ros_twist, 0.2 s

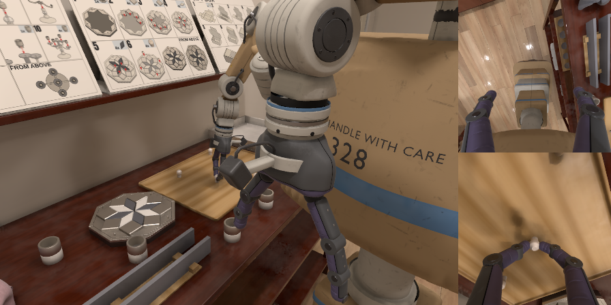R -49 -584 792, 13 -5 -99, 38 92 0, 13, tips 0 -15 146, 0 14 146. L 283 -32 1032, 0 0 -100, 0 -100 0, 126, tips 0 75 146, 0 -74 147. Base. Camera 513 140 1276, -59 -70 -40, -77 64 1

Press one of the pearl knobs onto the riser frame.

right_twist: {linear: {x: 0.000, y: 0.001, z: 0.017}, angular: {x: 0.00, y: 0.00, z: 0.00}}
right_gripper: {position: 0.000}
right_thumb: {thumb_x: 0.000, thumb_y: 0.000, thumb_z: 0.000}
right_index: {index_x: 0.000, index_y: 0.000, index_z: 0.000}
left_twist: {linear: {x: 0.000, y: 0.000, z: 0.000}, angular: {x: 0.00, y: 0.00, z: 0.00}}
left_gripper: {position: 0.126}
left_thumb: {thumb_x: 0.000, thumb_y: 0.000, thumb_z: 0.000}
left_index: {index_x: 0.000, index_y: 0.000, index_z: 0.000}
cmd_vel: {linear: {x: 0.000, y: 0.000}, angular: {z: 0.00}}
